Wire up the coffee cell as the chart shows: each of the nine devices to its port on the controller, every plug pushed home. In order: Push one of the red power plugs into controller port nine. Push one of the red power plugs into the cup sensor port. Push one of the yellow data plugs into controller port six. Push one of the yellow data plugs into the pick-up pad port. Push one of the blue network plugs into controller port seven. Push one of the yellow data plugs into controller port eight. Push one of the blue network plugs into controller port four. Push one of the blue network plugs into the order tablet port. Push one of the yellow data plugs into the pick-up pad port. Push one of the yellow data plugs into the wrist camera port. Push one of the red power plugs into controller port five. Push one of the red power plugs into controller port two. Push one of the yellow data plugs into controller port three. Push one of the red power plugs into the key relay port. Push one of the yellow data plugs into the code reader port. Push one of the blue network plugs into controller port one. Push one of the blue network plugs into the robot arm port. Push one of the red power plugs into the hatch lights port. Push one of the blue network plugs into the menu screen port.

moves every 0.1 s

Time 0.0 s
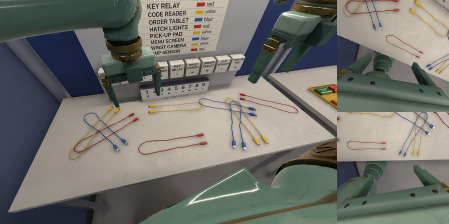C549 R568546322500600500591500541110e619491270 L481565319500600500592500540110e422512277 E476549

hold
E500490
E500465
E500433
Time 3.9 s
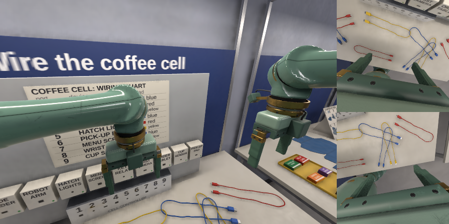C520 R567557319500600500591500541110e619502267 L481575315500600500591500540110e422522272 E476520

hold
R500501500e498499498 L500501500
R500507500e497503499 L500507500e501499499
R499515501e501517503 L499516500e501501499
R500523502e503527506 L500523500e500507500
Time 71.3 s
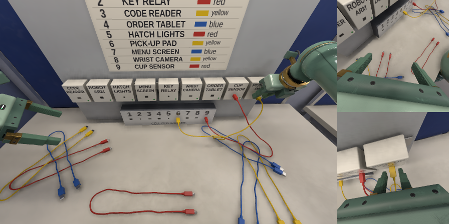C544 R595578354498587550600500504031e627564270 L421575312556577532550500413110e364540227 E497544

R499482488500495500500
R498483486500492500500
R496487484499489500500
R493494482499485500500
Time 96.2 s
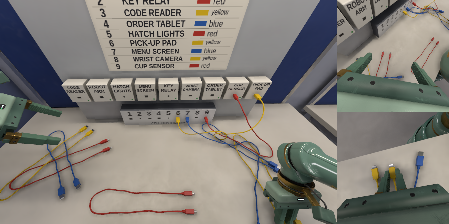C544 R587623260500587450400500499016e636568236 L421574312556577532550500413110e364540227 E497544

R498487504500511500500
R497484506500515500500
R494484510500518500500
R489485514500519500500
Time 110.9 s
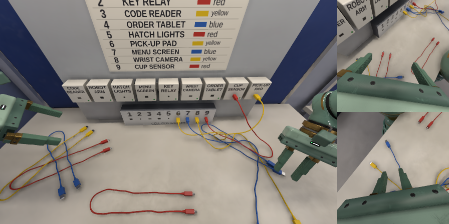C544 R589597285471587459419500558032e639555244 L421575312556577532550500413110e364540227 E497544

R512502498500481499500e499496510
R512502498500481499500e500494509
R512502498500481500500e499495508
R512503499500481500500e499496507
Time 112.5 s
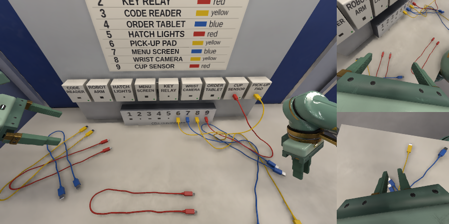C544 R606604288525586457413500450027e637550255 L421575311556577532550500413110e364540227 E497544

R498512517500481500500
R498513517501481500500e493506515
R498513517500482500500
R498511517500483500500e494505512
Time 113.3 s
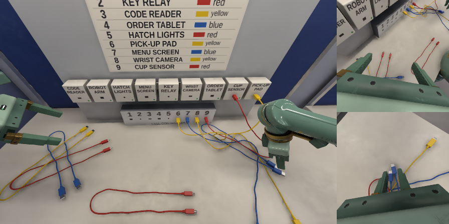C544 R605613300541586470441500419027e632556265 L421575312556577532550500413110e364540227 E497544

hold
hold
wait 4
R500500500500499500500
hold
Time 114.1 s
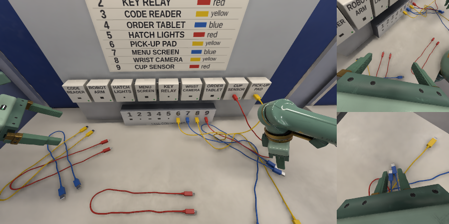C544 R605612300541586470442500419027e632556265 L421575312556577532550500413110e364540227 E497544

R501501499e501497500
R502503498500500500503
R504507496500499501500
R506511494
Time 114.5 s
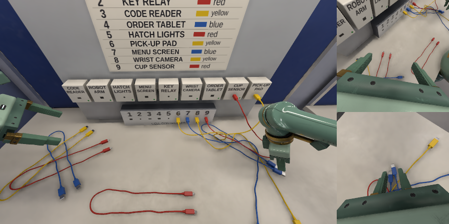C544 R606615299541587471443499418030e633555264 L421575312556577532550500413110e364540227 E497544

R508513493500498500496
R509515492501498500495
R508515493
R508514494500499500500
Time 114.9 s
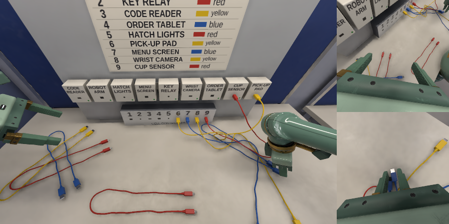C544 R610621296541587472444500417025e634557259 L421575312556577532550500413110e364540227 E497544

R506511495
R504508497
R503505498
hold
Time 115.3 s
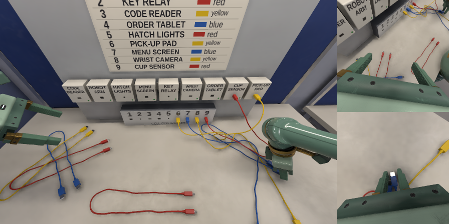C544 R611624295541587472444499417025e635558258 L421575312556577532550500413110e364540227 E497544

R501501499
hold
hold
hold
R499499500500500500475
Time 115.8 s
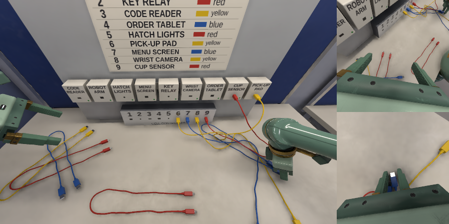C544 R612625295541587472444500417024e635558257 L421575312556577532550500413110e364540227 E497544

hold
R500500500
hold
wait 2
R501499498
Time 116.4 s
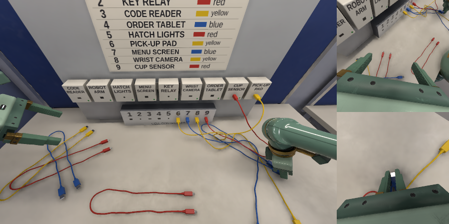C544 R611625295541587472445500417014e635558257 L421575312556577532550500413110e364540227 E497544

R503499496
R505500494
R507500492
R508500492
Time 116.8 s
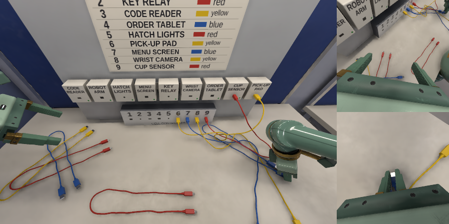C544 R614624292541587472445500417014e636557255 L421575312556577532550500413110e364540227 E497544

R508500492
R507499493
R505499496
hold
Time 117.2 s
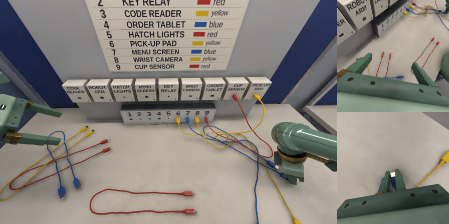C544 R616624290541587472445500417014e637555252 L421575312556577532550500413110e364540227 E497544

R500500499
hold
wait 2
R500500500500500500514
R500500500500500500512
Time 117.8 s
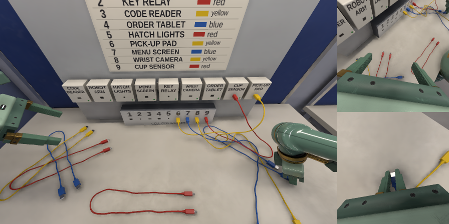C544 R616625290541587472444500417015e637555252 L421575312556577532550500413110e364540227 E497544

hold
hold
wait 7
R499499500
R498499501
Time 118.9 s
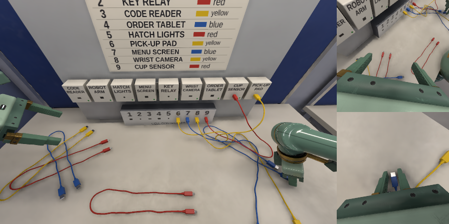C544 R616624290541587472445500417026e637555252 L421575312556577532550500413110e364540227 E497544

R495499503
R493500505500501500500
R492500505500502500500
R492500505
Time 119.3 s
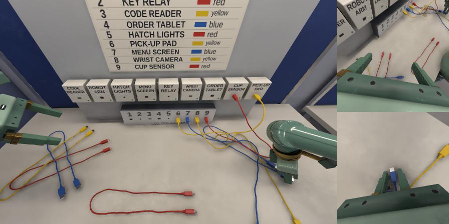C544 R613624292541587471443499418026e636557255 L421575312556577532550500413110e364540227 E497544

R495499503500501500500
R496499502
hold
hold
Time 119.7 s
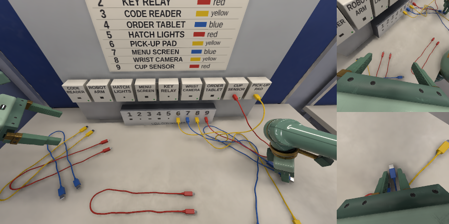C544 R612624293541587471443499418026e635558256 L421575312556577532550500413110e364540227 E497544

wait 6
R500500500500500500474
hold
hold
hold
hold
hold
R500497499500502500500
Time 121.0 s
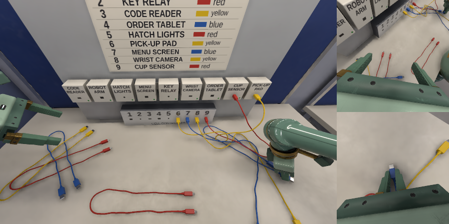C544 R612624293541587471443499418014e635558256 L421575312556577532550500413110e364540227 E497544

R500493498500504500500
R500488496500507501500
R499484495500511500500
R495483494500513500500
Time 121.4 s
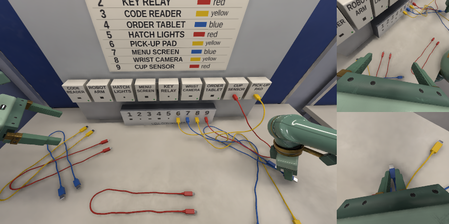C544 R611620292537587467434499425014e636555256 L421575312556577532550500413110e364540227 E497544

R491485493500515500500
R485489492499517500500
R481492491499519500500
R479493490499520500500
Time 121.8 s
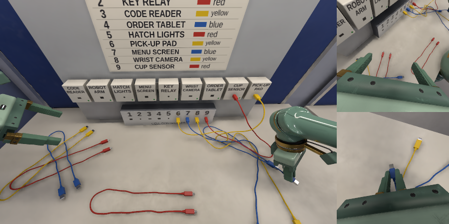C544 R606615289528587459418499443014e636553257 L421575312556577532550500413110e364540227 E497544

R478494489499520500500
R477494490499520501500
R477494491499519501500
R477494493499519501500
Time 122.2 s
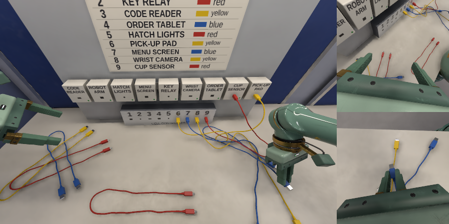C544 R596612284514586452405498469014e636552258 L421575312556577532550500413110e364540227 E497544

R477494494500520500500
R477495497500520500500
R477496499500519501500
R477496500500519501500
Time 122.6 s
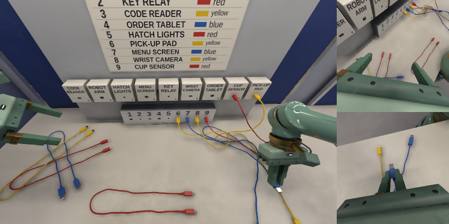C544 R586610283500586449400498498014e635552259 L421575312556577532550500413110e364540227 E497544

R478497500500519501500
R478497501500519501500
R478496501500519500500
R478496501500520500500
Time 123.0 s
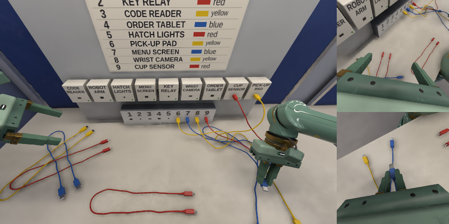C544 R576609283485586451403498526014e635553259 L421575312556577532550500413110e364540227 E497544

R478496501500520500500
R478496501500519501500
R478497501500519501500
R478497501500520501500
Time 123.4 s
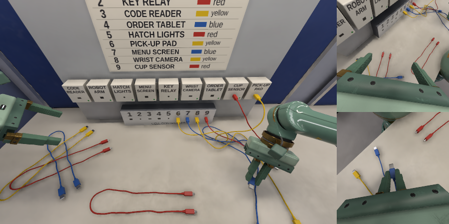C544 R567608284472586457415498553014e636553259 L421575312556577532550500413110e364540227 E497544

R478496501500520500500
R477496503500519500500
R477497505500519501500
R476497507500519501500
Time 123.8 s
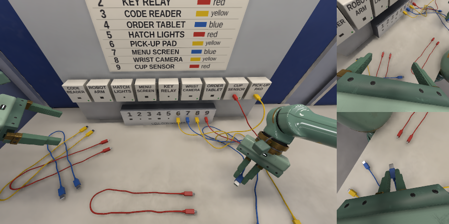C544 R557606285461586467434498575014e635553259 L421575312556577532550500413110e364540227 E497544

R476498509501519500500
R476498511501519500500e496502509
R477498511500518501500
R485498507500512501500
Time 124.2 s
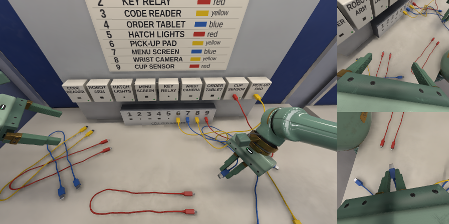C544 R547605289453586480457498590014e634554262 L421575312556577532550500413110e364540227 E497544

hold
hold
hold
R489501505500508499500
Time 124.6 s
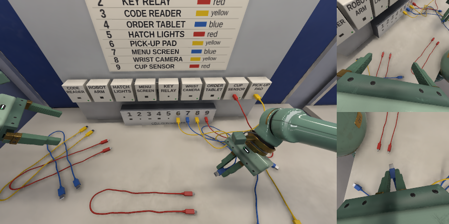C544 R545605290452586482461498592014e634555263 L421575312556577532550500413110e364540227 E497544

R478502510500516499500
R474501512500519499500
R475499512500519500500
R476498512501519500500
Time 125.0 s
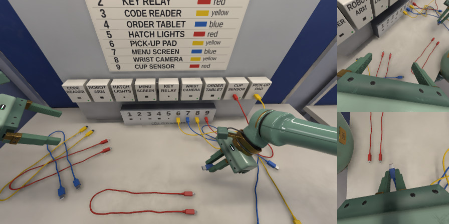C544 R536606295450586493485499599014e629558269 L421575312556577532550500413110e364540227 E497544

R476499512501520500500
R476499512500520501500
R476499512500520501500
R477498512501520500500
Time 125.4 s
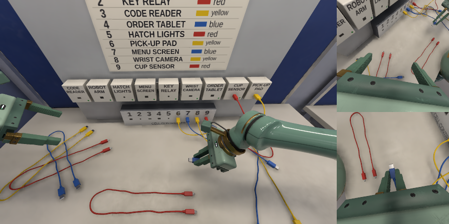C544 R525606300450586508514499599014e623563277 L421575312556577532550500413110e364540227 E497544

R478498513501520500500
R479499514500519500500
R479501516500519500500
R481502519500520500500
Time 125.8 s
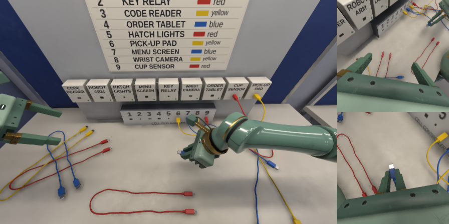C544 R516606306455586523542498591014e612567287 L421575312556577532550500413110e364540227 E497544

R483502521500520500500
R484503522501519500500
R485503522501519500500
R485503522500520500500
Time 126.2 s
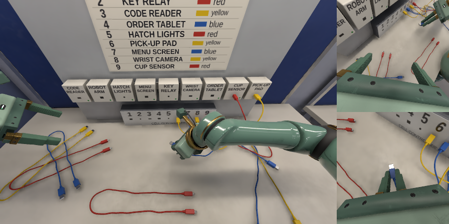C544 R509607316463586535566498575014e601569294 L421575312556577532550500413110e364540227 E497544

R484502522500520500500
R484502521501520500500
R485503521501519500500
R486503522500519500500
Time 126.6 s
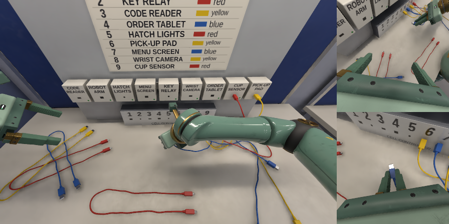C544 R502608325475586544585497553014e588570300 L421575312556577532550500413110e364540227 E497544

R485503522500520501500
R485502521501519501500
R485502520501519500500
R487502519500518500500
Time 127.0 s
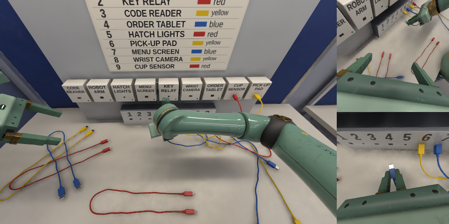C544 R495610335488586550596498527014e574570303 L421575312556577532550500413110e364540227 E497544

R488503520500516500500
R492504519500512500500
R496504518501508500500
R499504517501506501500
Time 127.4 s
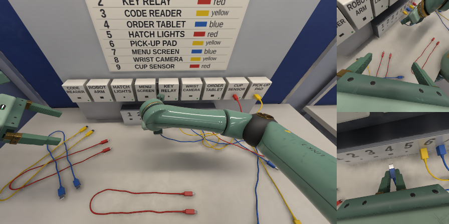C544 R492612343498586551600497508014e564569304 L421575312556577532550500413110e364540227 E497544

R500505515500504501500
R500504510500502500500
R501502506500501500500
R501501503500501500500
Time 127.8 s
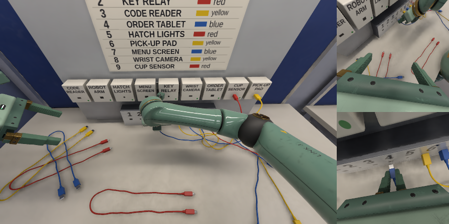C544 R492613348500586551600498504014e563570304 L421575312556577532550500413110e364540227 E497544

hold
hold
hold
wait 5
R500499500499501501500
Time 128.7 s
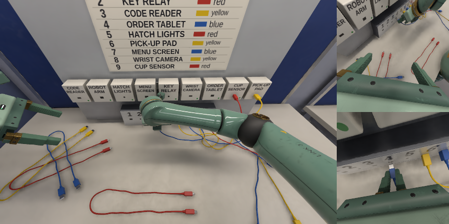C544 R492614349500586551600498503014e562570304 L421575312556577532550500413110e364540227 E497544

R500498501498501501500
R500498503
R500499504
R500499503
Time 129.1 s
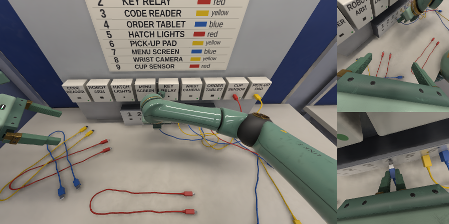C544 R492613350500587549600499502014e562569304 L421575312556577532550500413110e364540227 E497544

R500499503
hold
hold
hold
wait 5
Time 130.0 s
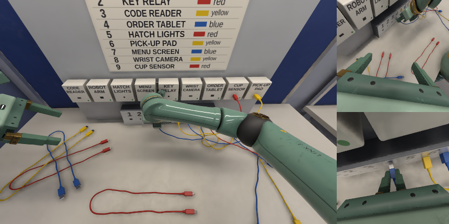C544 R492613351500587550600499502014e562569305 L421575312556577532550500413110e364540227 E497544

R500500502
R500500503
R500500504
R500500505
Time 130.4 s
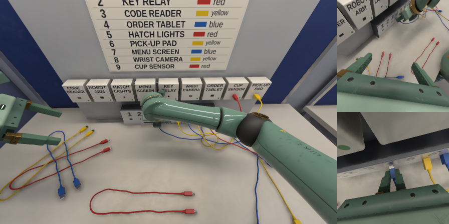C544 R492613352500587549600499502014e561569305 L421575312556577532550500413110e364540227 E497544

R500500505
R500500505
R500500506
R500500506
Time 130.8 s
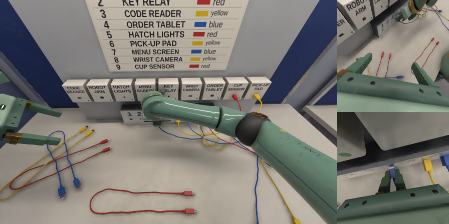C544 R491613353500587549600499502014e561569305 L421575312556577532550501413110e364540228 E497544

R500500506
R500500506
hold
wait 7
R500500502
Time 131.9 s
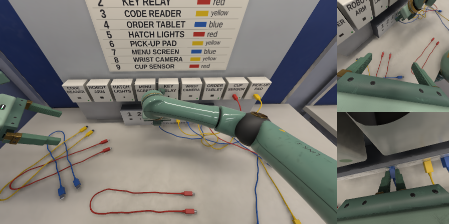C544 R491613354500587549600498502014e560569305 L421575312556577532550501413110e364540227 E497544

R500500501
R500500499
R500500498
hold
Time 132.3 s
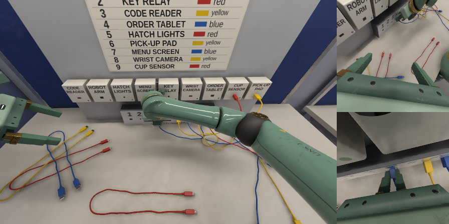C544 R492613353500587550600499502014e561569305 L421575312556577532550500413110e364539227 E497544

hold
R500500498500500500515
hold
hold
